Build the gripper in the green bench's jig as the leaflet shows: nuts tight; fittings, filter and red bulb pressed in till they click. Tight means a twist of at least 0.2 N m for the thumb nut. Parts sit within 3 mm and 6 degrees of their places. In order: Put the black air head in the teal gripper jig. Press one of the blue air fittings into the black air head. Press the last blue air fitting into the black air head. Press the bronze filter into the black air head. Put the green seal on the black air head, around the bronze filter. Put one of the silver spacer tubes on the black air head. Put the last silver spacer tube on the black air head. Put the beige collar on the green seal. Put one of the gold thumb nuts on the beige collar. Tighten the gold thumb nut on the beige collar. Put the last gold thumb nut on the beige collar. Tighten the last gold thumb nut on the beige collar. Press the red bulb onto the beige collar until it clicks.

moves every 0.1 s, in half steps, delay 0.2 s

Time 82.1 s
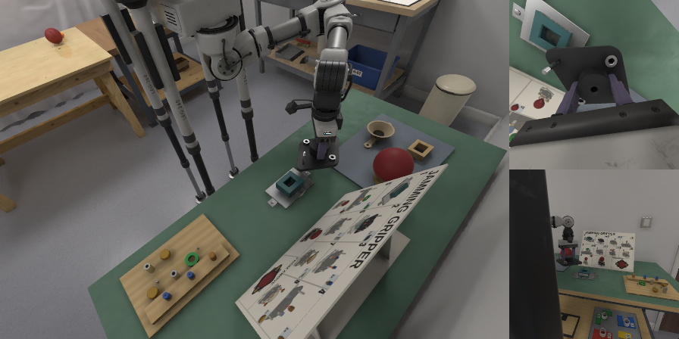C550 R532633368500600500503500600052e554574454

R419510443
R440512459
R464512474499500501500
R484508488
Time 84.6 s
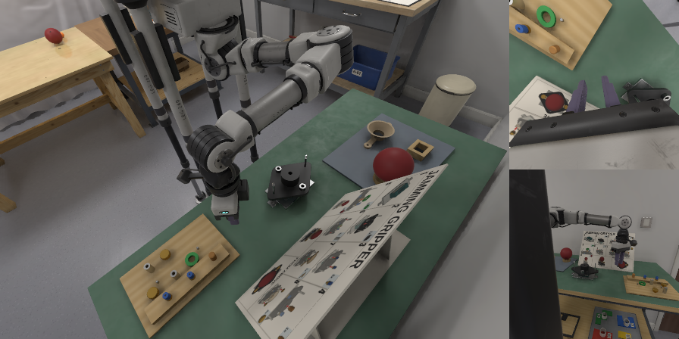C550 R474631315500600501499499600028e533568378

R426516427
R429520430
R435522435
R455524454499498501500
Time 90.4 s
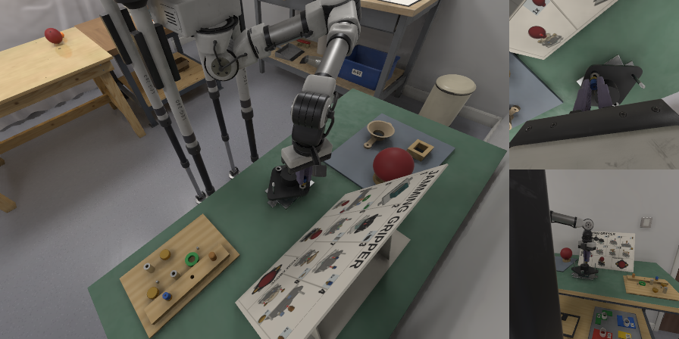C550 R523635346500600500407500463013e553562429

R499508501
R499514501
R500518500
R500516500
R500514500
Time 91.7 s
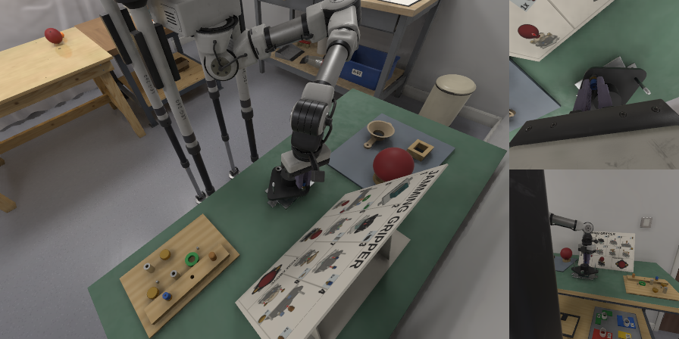C550 R522639346500600500407500463013e554564428

hold
hold
hold
R500502500500500500514
R500506500500500500509
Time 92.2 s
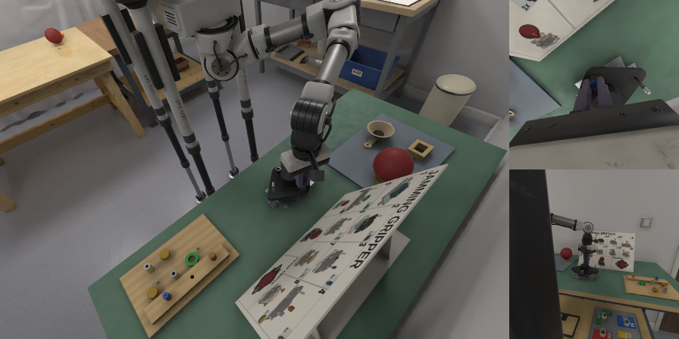C550 R522639346501600500407501463013e553564428

R500506500
hold
hold
hold
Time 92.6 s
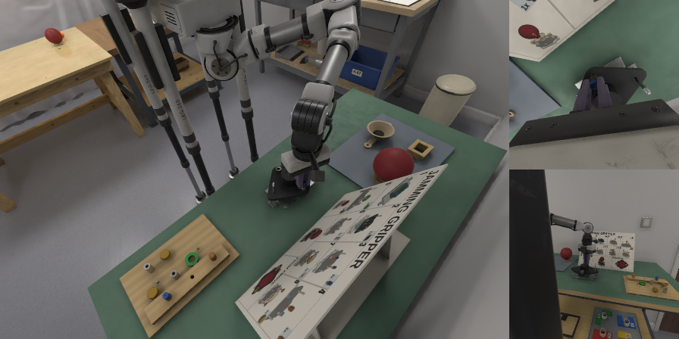C550 R522640346500600500407500463022e554564428

hold
hold
R500484500
R497466497
R477452481
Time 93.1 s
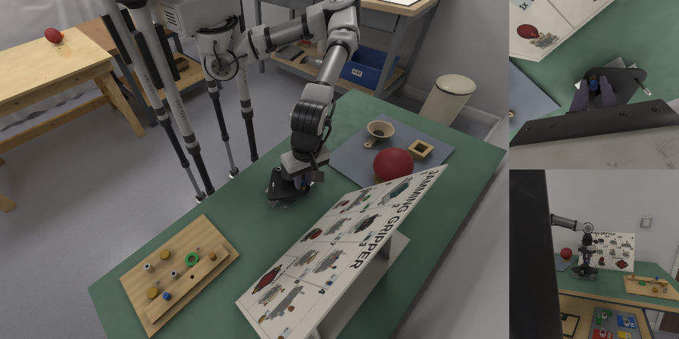C550 R522639346501600500407501463022e553564428

R451452462500500500506
R428468442e490506421
R415488433e488530400
R409502427
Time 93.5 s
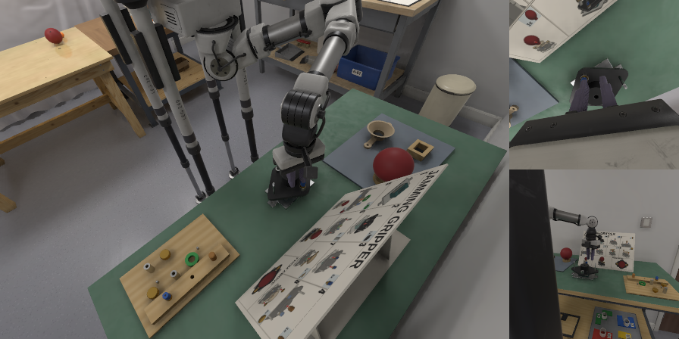C550 R513630339501600500407501463022e551561419

R409506427
R409506427
R411508429499500501500
R411508429
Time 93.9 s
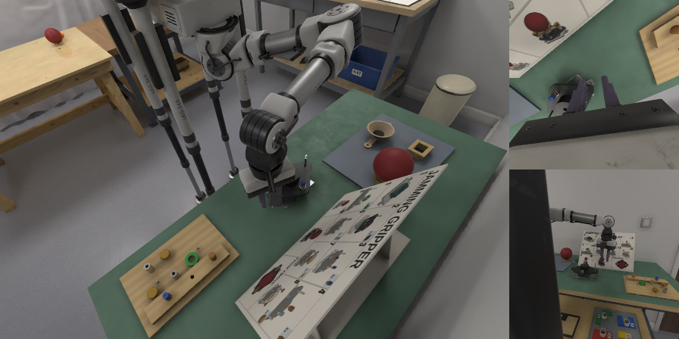C550 R494630324501600501407501463028e544564397

R409508430
R408508429
R409508427
R411510429
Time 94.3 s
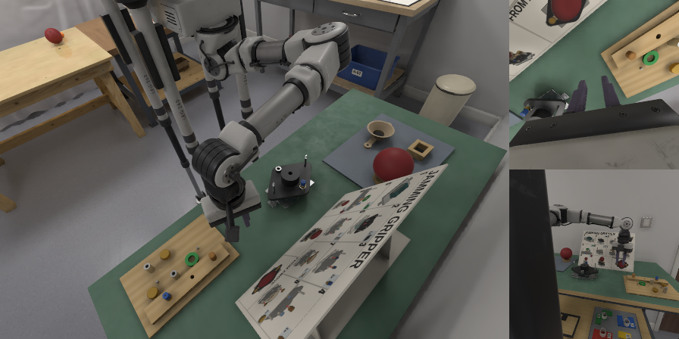C550 R475632308500600500407500463028e531566377

R411510429
R411510429
R411510429
R415514430
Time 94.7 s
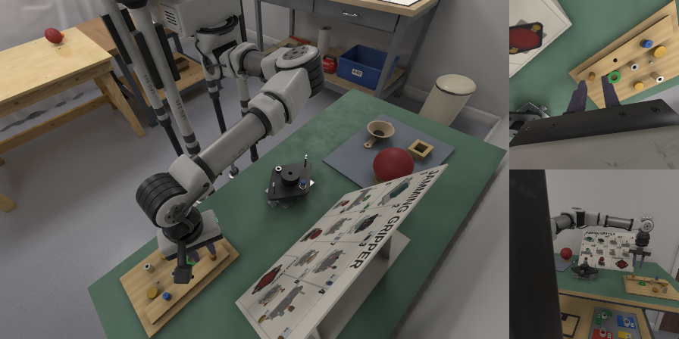C550 R456634293500600501407500463028e513569361

R421518435
R441522452
R465522470
R488514486
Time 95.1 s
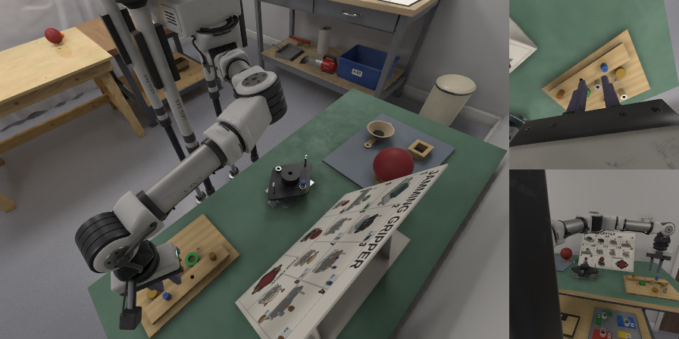C550 R440638280500600501407500463028e494574351

R497504494499500499500
hold
hold
R501500501
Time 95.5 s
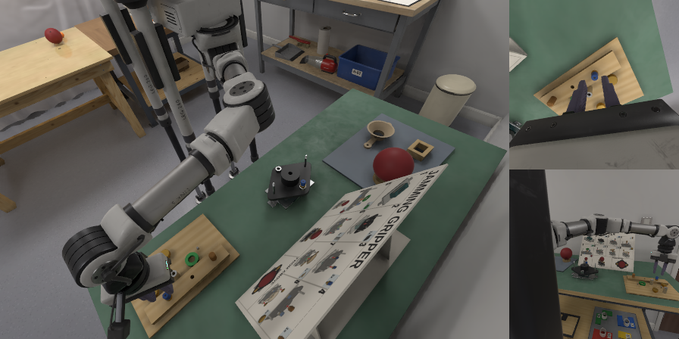C550 R438639278500600500407500463028e491576350

hold
hold
hold
R501520499
R501538499
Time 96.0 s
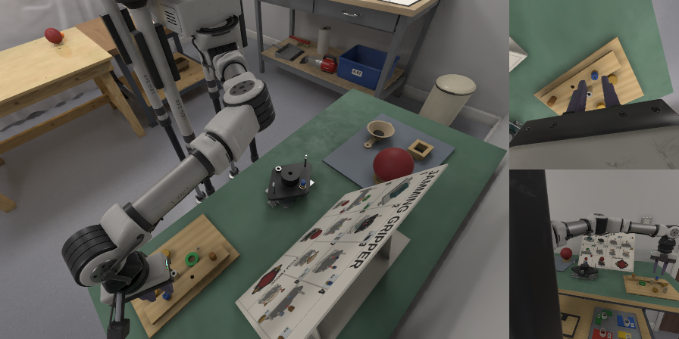C550 R438639279500600500407500463028e491575350

R501544499
R500534500
R500520500
hold
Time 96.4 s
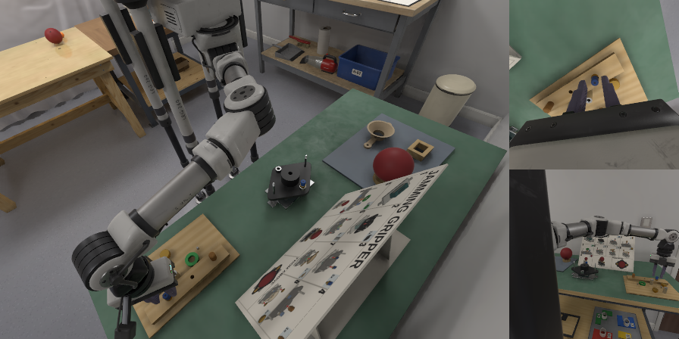C550 R438646278500600500407500463028e491579350

R500500500
R500498500500500500479
hold
R500500500
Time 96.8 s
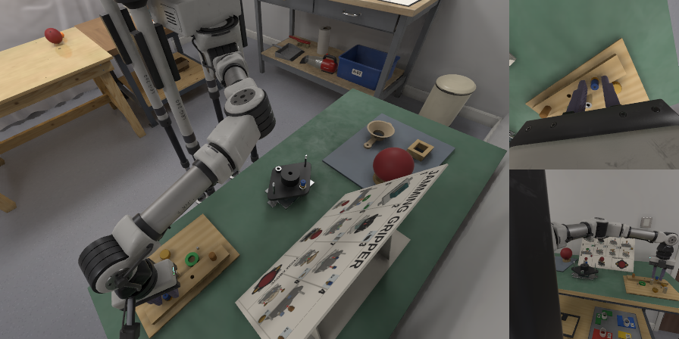C550 R438648278500600500407500463028e491580350

hold
hold
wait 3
R500484500
R502464504
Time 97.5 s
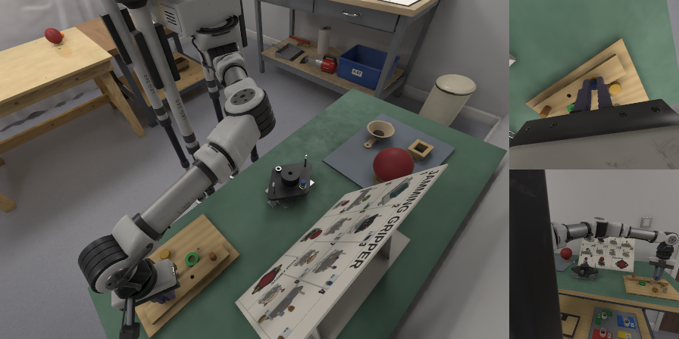C550 R438648278500600500407500463012e491580350

R519448524
R538446547
R560458568
R568474582501500501500
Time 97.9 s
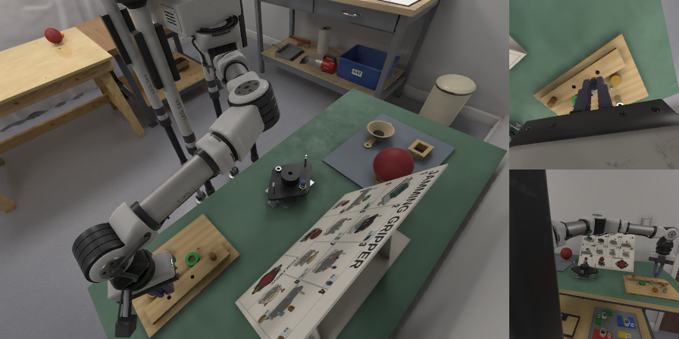C550 R442639283500600500407500463012e498574353

R574486590
R573490592
R573494592
R573494592e585488579
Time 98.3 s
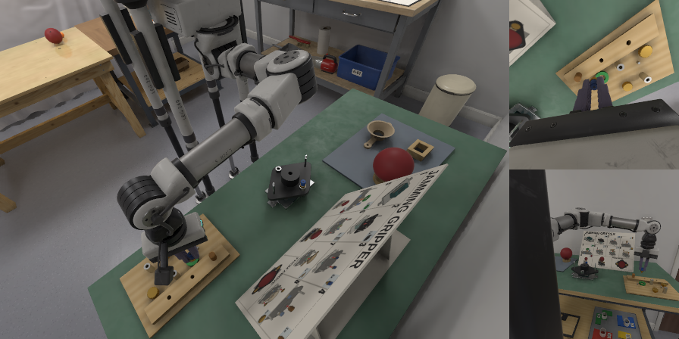C550 R457634301500600499407500463012e519567365

R576494592
R576494592
R574496590
R573496592
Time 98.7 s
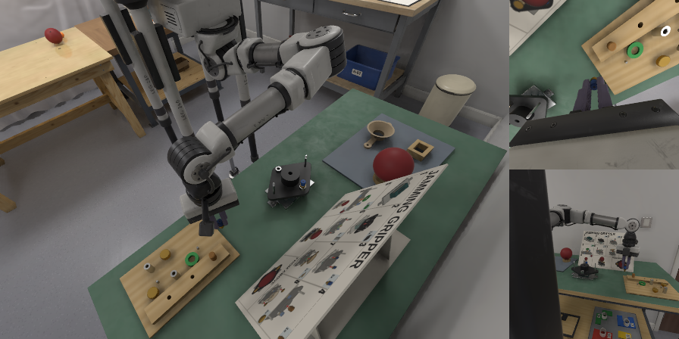C550 R472633320500600499407500463012e536564383

R573496592501500501500
R576494592
R576496592
R573496592e537506621
